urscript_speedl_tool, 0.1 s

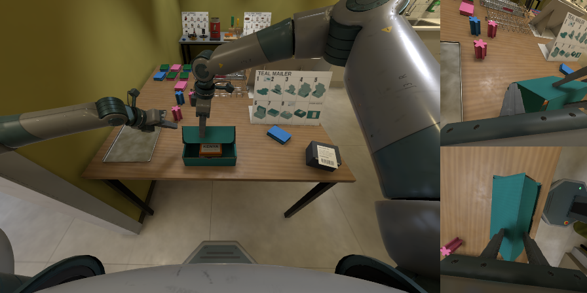R -75 436 457, -13 99 0, 1 0 -100, 52. L -211 460 506, 44 72 54, 89 -43 -16, 0. Base. Head 0 50. Camera 1401, 0 77 64, 100 0 0

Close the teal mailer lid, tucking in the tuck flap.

speedl(in_tool([0.000, 0.000, 0.000, 0.00, 0.00, 0.00]), a=5) # right
rq_move(153) # right
speedl(in_tool([0.036, 0.073, 0.047, -0.24, -0.50, -0.25]), a=5) # left
rq_move(255) # left
set_base([0.000, 0.000, 0.00])
set_head([0.00, 0.00])
